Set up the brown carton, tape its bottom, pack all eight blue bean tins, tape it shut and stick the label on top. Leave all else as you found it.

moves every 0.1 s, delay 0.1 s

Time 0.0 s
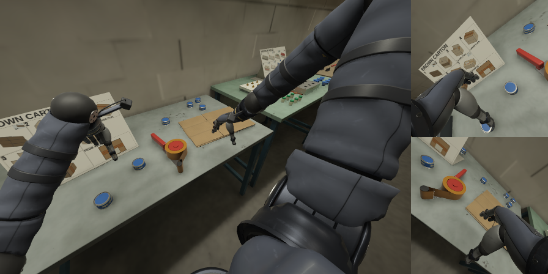C539 R523598374500600500431500573096t515488623i521606624m504606625r487607622l472604602e567490315 L419584341500600500569500427096t515512623i521394624m504394625r487393622l472396602e411580260 E457539

hold
E509501
E533505
E566510
E599515
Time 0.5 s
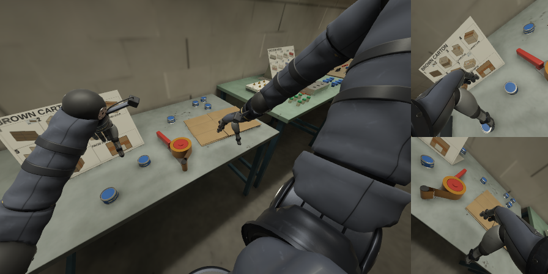C540 R533598373500600500437500577096t515488623i521606624m504606625r487607622l472604602e573489310 L427584346500600500563500423096t515512623i521394624m504394625r487393622l472396602e413580266 E461540

E623518
E634520
E629519
E608516
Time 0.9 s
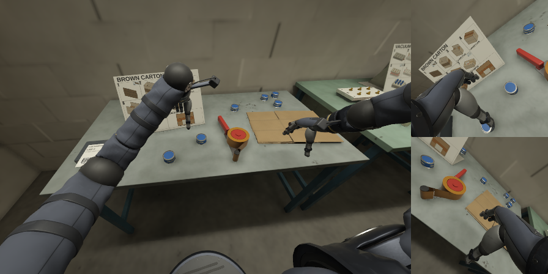C544 R599597340500600500483500599096t515488623i521606624m504606625r487607622l472604602e603488266 L493583370500600500517500401096t515512623i521394624m504394625r487393622l472396602e442579306 E490544

E575511
hold
hold
hold
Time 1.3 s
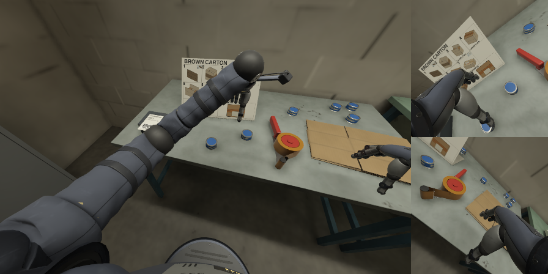C547 R628596305500600500515500599096t515488623i521606624m504606625r487607622l472604602e608487234 L537582366500600500485500401096t515512623i521394624m504394625r487393622l472396602e468578322 E508547

hold
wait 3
R500498500 L500498500
R500491500e500491500 L500491500e500491500
R500482500e501483500 L500482500e500483500
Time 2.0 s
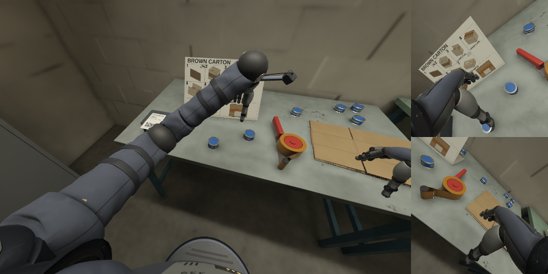C547 R628596304500600500516500599096t515488623i521606624m504606625r487607622l472604602e608487233 L538582366500600500484500401096t515512623i521394624m504394625r487393622l472396602e469578322 E509547

R500476500e499477500 L499476499e500477500
R499475499e496476501 L499475499e501477501
R499476500e496477501 L500476500e501477500
R500480500e500480500 L500480501e500480500
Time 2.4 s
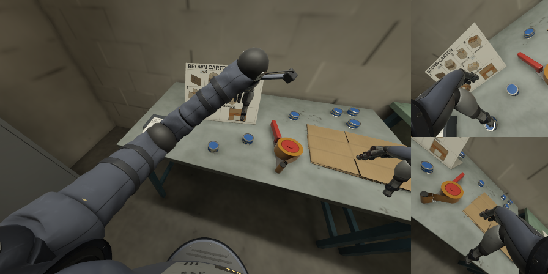C547 R629595304500600500516500599096t515488623i521606624m504606625r487607622l472604602e607486233 L538581366500600500484500401096t515512623i521394624m504394625r487393622l472396602e470577323 E509547

R500486500e507485498 L500487500e498484499
L500495500
hold
hold
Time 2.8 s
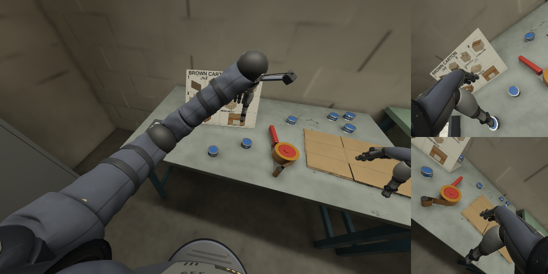C547 R628596304500600500516500599096t515488623i521606624m504606625r487607622l472604602e609487232 L538582366500600500484500401096t515512623i521394624m504394625r487393622l472396602e469578323 E509547

hold
R500499500
B499500499
B493500492
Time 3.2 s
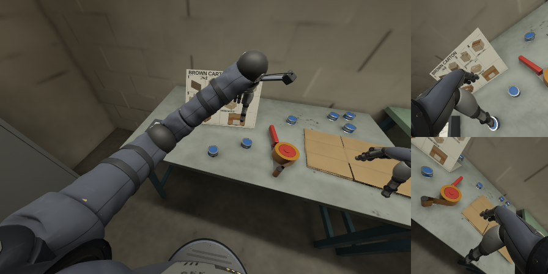C547 R628596304500600500516500599096t515488623i521606624m504606625r487607622l472604602e608487232 L538582366500600500484500401096t515512623i521394624m504394625r487393622l472396602e469578322 E509547

B484500481
R500499497 B474501468
L501497495 B465501457
R501499495 B457502448
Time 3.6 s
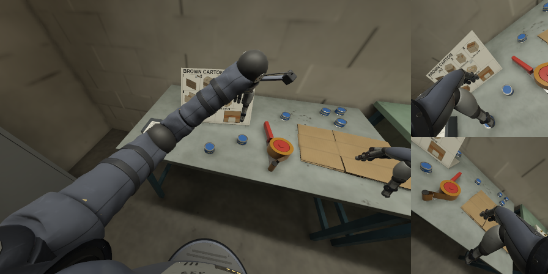C547 R629596303500600499516501599096t515488623i521606624m504606625r487607622l472604602e608487231 L538582365500600499484499401096t515512623i521394624m504394625r487393622l472396602e470578321 E509547

R500499497 B449503439
L500499498 B443504432
B439504428
R500498497 B436504425
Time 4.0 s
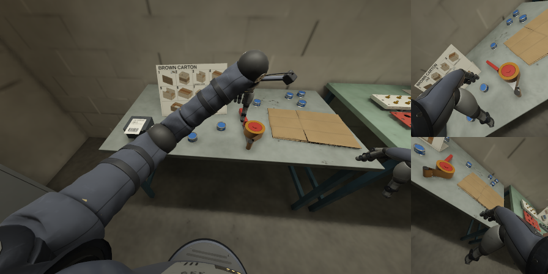C547 R629596303500600500516500599096t515488623i521606624m504606625r487607622l472604602e608487232 L539582365500600500484500401096t515512623i521394624m504394625r487393622l472396602e469578322 E509547

B434505423
B434505422
B436505425
B440504430
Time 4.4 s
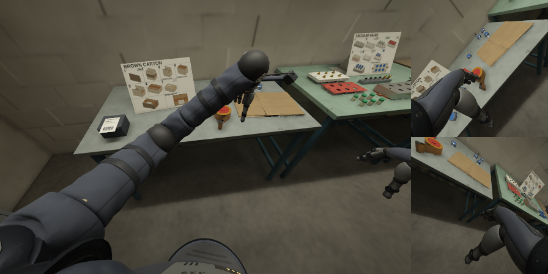C547 R629596303500600500516500599096t515488623i521606624m504606625r487607622l472604602e608487232 L539582365500600500484500401096t515512623i521394624m504394625r487393622l472396602e469578322 E509547

B445503436
R498500502 B451503443
R498500503 B458502451
L499501502 B467502461
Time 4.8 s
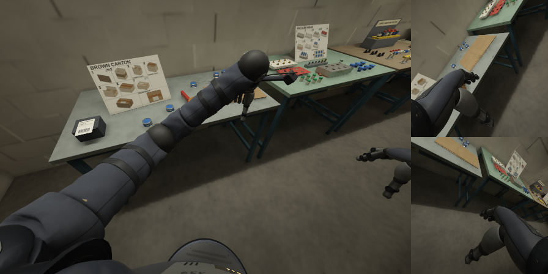C547 R629596303500600500516500599096t515488623i521606624m504606625r487607622l472604602e608487232 L539582366500600500484500401096t515512623i521394624m504394625r487393622l472396602e470578323 E509547

B477501473
R499500503 B487501485
R498501505 L497502504 B496501493
B506501489
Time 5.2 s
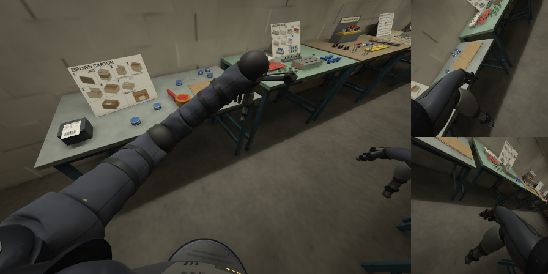C547 R629596304500600501516499599096t515488623i521606624m504606625r487607622l472604602e608487233 L539582366500600500484500401096t515512623i521394624m504394625r487393622l472396602e469578323 E509547

B515500477
R502501500 L503500501 B524500461
B531499448
R502501500 B538498437
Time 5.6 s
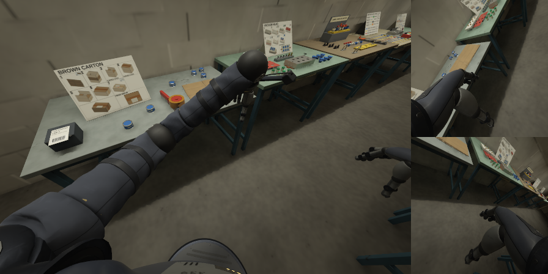C547 R629596304500600500516500599096t515488623i521606624m504606625r487607622l472604602e609487233 L539582366500600500484500401096t515512623i521394624m504394625r487393622l472396602e470578323 E509547

B543497429
R500500500 L501501500 B546497425
B549497423
R501500499 B550496422
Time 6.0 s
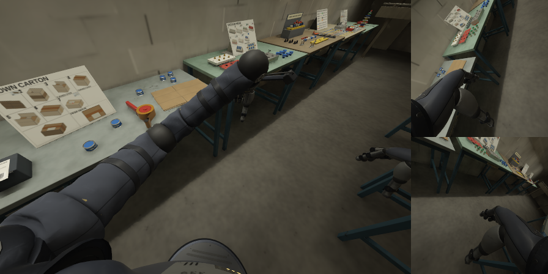C547 R629596303500600500516500599096t515488623i521606624m504606625r487607622l472604602e609487232 L539582365500600500484500401096t515512623i521394624m504394625r487393622l472396602e470578322 E509547

B549496422
B545496427
B541497436
B536497445
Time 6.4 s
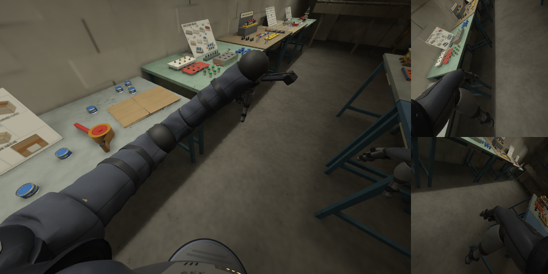C547 R629596303500600500516500599096t515488623i521606624m504606625r487607622l472604602e608487231 L539582365500600500484500401096t515512623i521394624m504394625r487393622l472396602e470578322 E509547

B530498456
R499499500 L498499500 B522499468
R498499500 B513499482
B505499494
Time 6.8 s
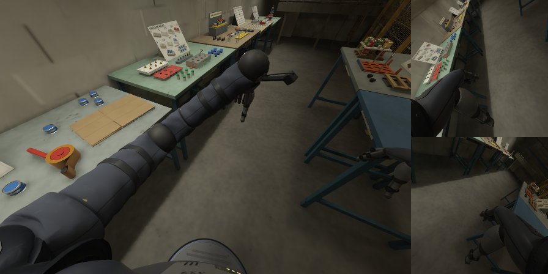C547 R629596303500600500516500599096t515488623i521606624m504606625r487607622l472604602e608487232 L539582365500600500484500401096t515512623i521394624m504394625r487393622l472396602e469578322 E509547

R498498499 L497498498 B506499506
B514499517
B524500527
R500503506 B532500538
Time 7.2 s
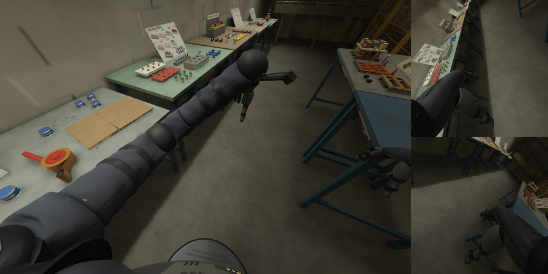C546 R629595304500600501516499599096t515488623i521606624m504606625r487607622l472604602e608487234 L538581366500600501484501401096t515512623i521394624m504394625r487393622l472396602e470578324 E509547

R499502505 L499503505 B541501547
B548502555
B555503562
B560503566
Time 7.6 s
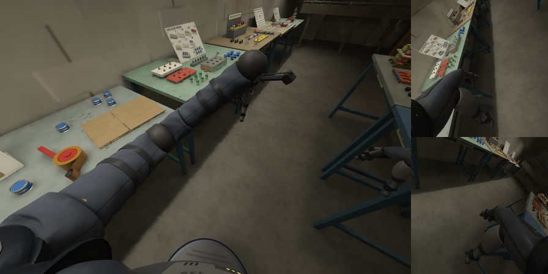C547 R628596304500600500516500599096t515488623i521606624m504606625r487607622l472604602e608487233 L538582366500600500484500401096t515512623i521394624m504394625r487393622l472396602e469578323 E509547

L499501502 B564504571
R499500502 B568505576
B570505577
B571505576
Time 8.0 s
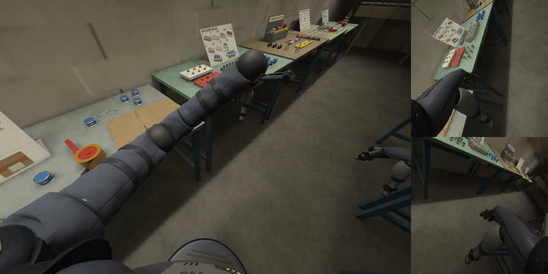C547 R628596304500600500516500599096t515488623i521606624m504606625r487607622l472604602e608487240 L538582366500600500484500401096t515512623i521394624m504394625r487393622l472396602e466578326 E509547

L498500500 B570505577
B568505575
B565505570
B561504565
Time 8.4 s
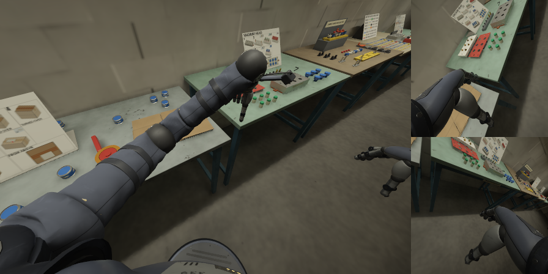C547 R628596304500600500516500599096t515488623i521606624m504606625r487607622l472604602e608487233 L538582366500600500484500401096t515512623i521394624m504394625r487393622l472396602e469578322 E509547

B556504558
B549503552
L500498498 B542503544
R500499497 L500498497 B534502535
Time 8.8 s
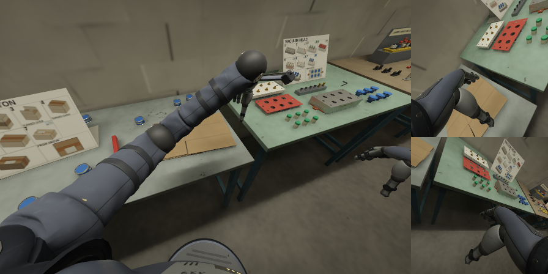C547 R628596304500600500516500599096t515488623i521606624m504606625r487607622l472604602e608487232 L538582366500600500484500401096t515512623i521394624m504394625r487393622l472396602e469578322 E509547

L500498497 B525502525
L501499497 B516501515
R501499496 L502498497 B507501506
hold
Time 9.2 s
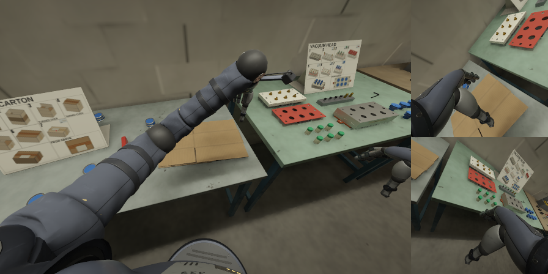C547 R628596304500600500516500599096t515488623i521606624m504606625r487607622l472604602e608487232 L538582365500600500484500401096t515512623i521394624m504394625r487393622l472396602e469578322 E509547

hold
hold
L499501501
hold
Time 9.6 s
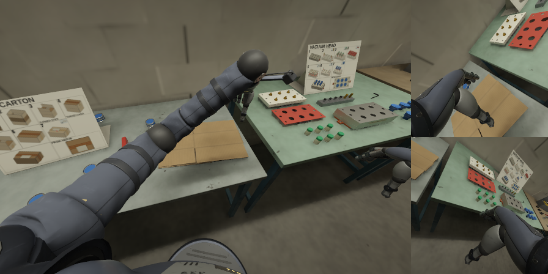C547 R629596304500600500516500599096t515488623i521606624m504606625r487607622l472604602e608487233 L538582366500600500484500401096t515512623i521394624m504394625r487393622l472396602e469578323 E509547

hold
hold
L489502499500499500500t500497501i500503501m500503500r500503500l500502501e488501503 B500500500
L477506500500498500500t500489501i500511501m500512500r500512500l500509504e473501506
